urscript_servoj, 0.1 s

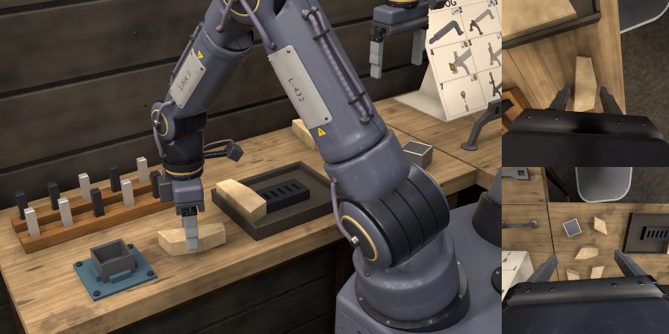R joints -11 10 6 99 -21 77 22, 403 -190 229, 0 0 -100, 0 100 0, 110. L joints -7 27 -25 110 -13 40 60, 418 305 33, 0 0 -100, -91 42 0, 56. Torso joints 455. Base. Camera -380 748 644, 71 -52 -47, -60 -80 -3
servoj([-0.1838, 0.1792, 0.1009, 1.7325, -0.3622, 1.3482, 0.3859]) # right
rq_move(0) # right
servoj([-0.1209, 0.4781, -0.4296, 1.9189, -0.2235, 0.6988, 1.0443]) # left
rq_move(125) # left
set_torso([0.455])
set_base([0.000, 0.000, 0.0000])

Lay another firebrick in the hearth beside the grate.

rq_move(190) # left
